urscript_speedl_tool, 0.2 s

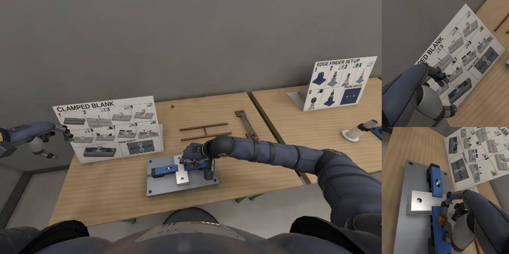R 6 592 232, 1 100 -4, -94 3 35, 1, tips 9 35 107, 27 58 108, 6 44 72, -10 41 64, -22 40 58. L -434 407 221, 0 100 0, -16 0 -99, 49, tips 15 -15 124, 24 -78 125, 6 -79 125, -10 -40 66, -21 -39 60. Base. Camera 680, 0 80 59, 100 0 0

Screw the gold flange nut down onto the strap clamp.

speedl(in_tool([0.000, 0.000, 0.000, 0.00, 0.00, 0.00]), a=5) # right
rq_move(255) # right
set_thumb([0.008, -0.002, 0.001]) # right
set_index([-0.012, 0.004, -0.002]) # right
set_middle([0.000, 0.000, 0.000]) # right
set_ring([0.000, 0.000, 0.000]) # right
set_little([0.000, 0.000, 0.000]) # right
speedl(in_tool([0.000, 0.000, 0.000, 0.00, 0.00, 0.00]), a=5) # left
rq_move(125) # left
set_thumb([0.000, 0.000, 0.000]) # left
set_index([0.000, 0.000, 0.000]) # left
set_middle([0.000, 0.000, 0.000]) # left
set_ring([0.000, 0.000, 0.000]) # left
set_little([0.000, 0.000, 0.000]) # left
set_base([0.000, 0.000, 0.00])
